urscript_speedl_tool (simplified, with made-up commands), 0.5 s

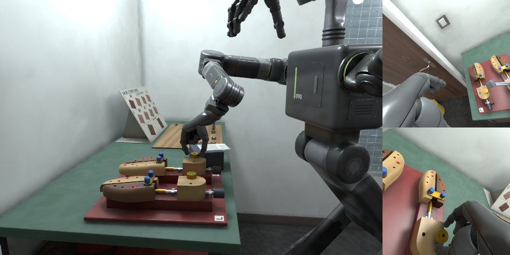R 10 256 779, 0 100 0, -91 0 41, 21, tips 15 21 124, 15 72 126, 6 43 71, -10 41 61, -22 40 56. L 142 -84 573, 0 100 0, 97 0 26, 96, tips 15 12 123, 21 -106 124, 4 -106 125, -13 -107 122, -28 -104 102. Base. Camera 361, 0 22 98, 100 0 0

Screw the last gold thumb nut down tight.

right: speedl(in_tool([0.001, 0.000, 0.001, 0.00, 0.00, -1.92]), a=5)
right: rq_move(200)
right: set_thumb([0.000, 0.000, 0.000])
right: set_index([0.000, 0.000, 0.000])
right: set_middle([0.000, -0.001, 0.002])
right: set_ring([0.000, 0.002, 0.007])
right: set_little([0.001, 0.000, 0.006])
left: speedl(in_tool([0.000, -0.001, 0.000, 0.00, 0.00, 0.00]), a=5)
left: rq_move(0)
left: set_thumb([0.000, 0.000, 0.000])
left: set_index([0.000, 0.000, 0.000])
left: set_middle([0.000, 0.000, 0.000])
left: set_ring([0.000, 0.000, 0.000])
left: set_little([0.000, 0.000, 0.000])
set_base([0.000, 0.000, 0.000])
